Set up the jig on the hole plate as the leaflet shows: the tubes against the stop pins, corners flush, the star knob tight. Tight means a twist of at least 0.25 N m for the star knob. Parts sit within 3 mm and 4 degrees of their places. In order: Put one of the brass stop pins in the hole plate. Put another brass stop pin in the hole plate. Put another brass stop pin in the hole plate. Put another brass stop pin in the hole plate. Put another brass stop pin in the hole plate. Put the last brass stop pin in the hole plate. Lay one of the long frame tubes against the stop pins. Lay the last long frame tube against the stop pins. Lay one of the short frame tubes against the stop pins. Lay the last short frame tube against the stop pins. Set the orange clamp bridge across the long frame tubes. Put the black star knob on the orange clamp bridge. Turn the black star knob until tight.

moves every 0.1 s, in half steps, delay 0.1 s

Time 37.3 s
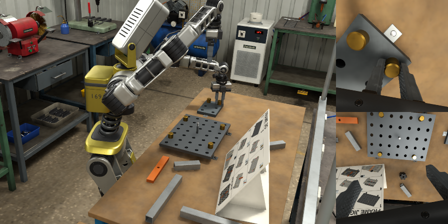C526 R549618630500600500509500600110e509595579 L584721739500600500599500513024e513657740

L500472500
L500442500
L500418498
L499408490
L486420461
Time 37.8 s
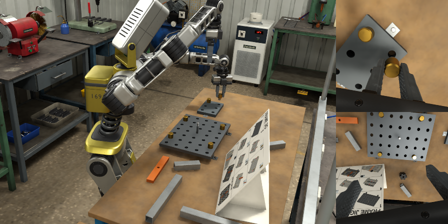C526 R549618630500600500509500600110e509595579 L584705738500600500599500513024e512651741

L472442430
L461468406e485484513
L456488389
L452498383
L450500383
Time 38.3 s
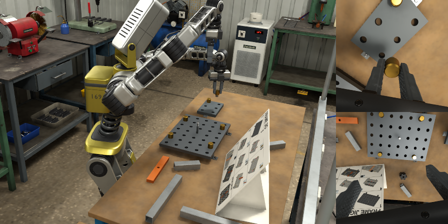C526 R549618630500600500509500600110e509595579 L574697713501600501599499513024e509649743

L452500383
L452500383
L452498383
L452496383
L452496385
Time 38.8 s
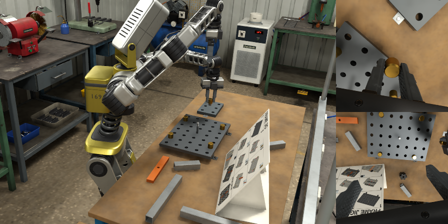C526 R549618630500600500509500600110e509595579 L561696682501600501599499513024e516650738

L452498387
L452498387e551500441
L452498387e554496429
L454498385e552496423
L454498385
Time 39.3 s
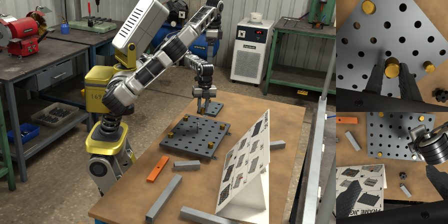C526 R549618630500600500509500600110e509595579 L548696651500600501599500513024e530650720

L454496387
L452498389
L454498387
L454500389
L458510396
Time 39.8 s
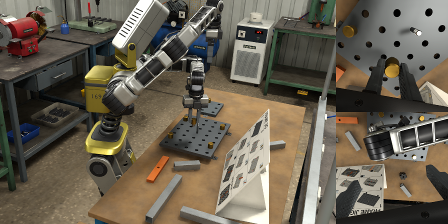C526 R549618630500600500509500600110e509595579 L535695620500600501599500513024e540650691

L463526410
L477546447
L491558479
L498560498
L500552502
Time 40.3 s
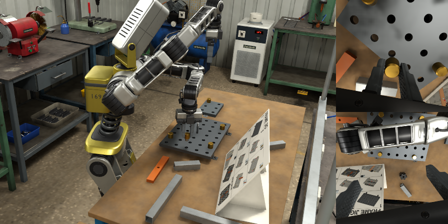C526 R549618630500600500509500600110e509595579 L530708607500600500599500513024e539656679

L500530502
hold
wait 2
L502502500
L502506498
L502512498
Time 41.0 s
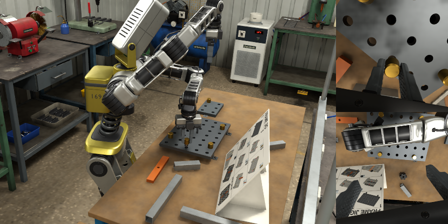C526 R549618630500600500509500600110e509595579 L530712608500600500599500513024e539658679

L500516498
L500514500
L500508500
L500502500
hold
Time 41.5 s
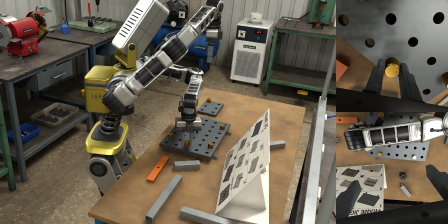C526 R549618630500600500509500600110e509595579 L530715607500600500599500513024e539659679

hold
L500506500
L500512500500500500516
L500510500
hold
hold
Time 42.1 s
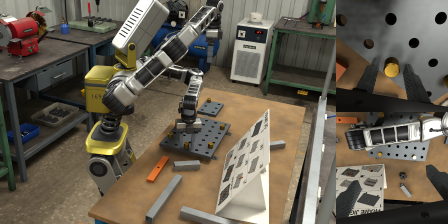C526 R549618630500600500509500600110e509595579 L530717607500600500599500513040e539660679

L500496500
L500470500
L502442504500500500504
L507424520
L515424547
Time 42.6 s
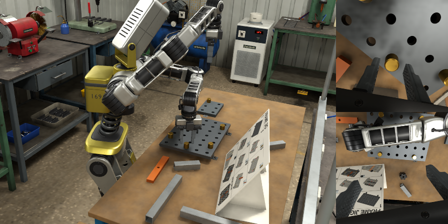C526 R549618630500600500509500600110e509595579 L530708608500600500599500513040e540655681

L524456581
L528492608
L532508618
L534510618
L534508618
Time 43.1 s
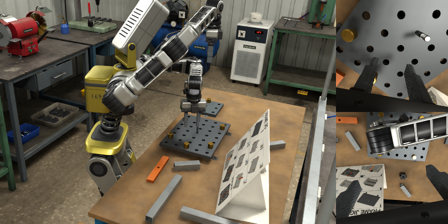C526 R549618630500600500509500600110e509595579 L537701633500600500599500513044e535653709

L534508618
L536508618
L536510618
L534510618
L534510620
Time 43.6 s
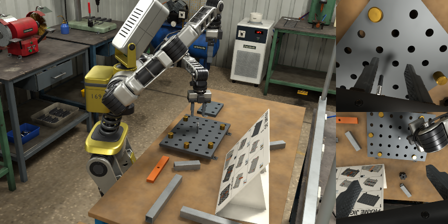C526 R549618630500600500509500600110e509595579 L547704666500600500599500513044e518653735

L536508620
L536508618
L536508618
L534508618
L534506618
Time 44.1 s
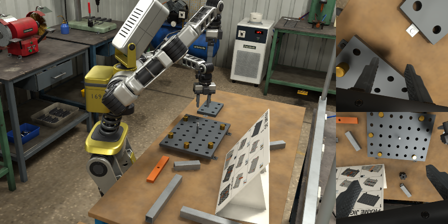C526 R549618630500600500509500600110e509595579 L556706698500600500599500513044e502651748

L532506618
L532508618500500500500
L534510616
L534510616e498494502
L532514610
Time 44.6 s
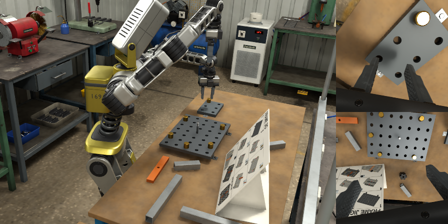C526 R549618630500600500509500600110e509595579 L565708730499600499599501513044e496650750

L526532582
L516552545
L507556518
L502546504
L500528498
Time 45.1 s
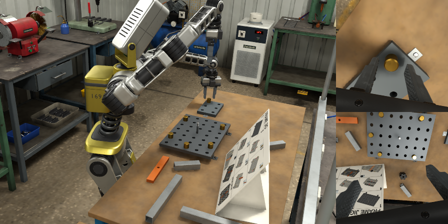C526 R549618630500600500509500600110e509595579 L570719746499600500599501513044e499653749

hold
hold
hold
hold
L500500500500500500470
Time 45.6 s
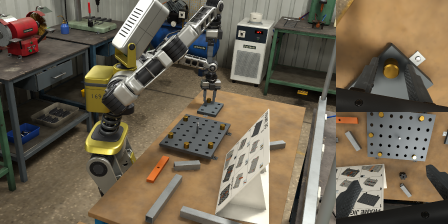C526 R549618630500600500509500600110e509595579 L570721746500600500599500513044e499653749

hold
hold
hold
L502494500
L502472500
L500444496
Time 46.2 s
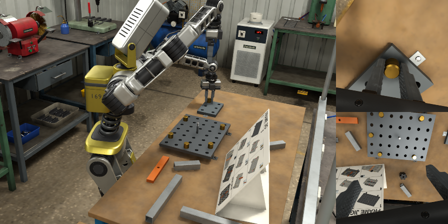C526 R549618630500600500509500600110e509595579 L570720746499600500599501513024e499653749

L497424480
L494422456
L488448421
L482478395
L480492383
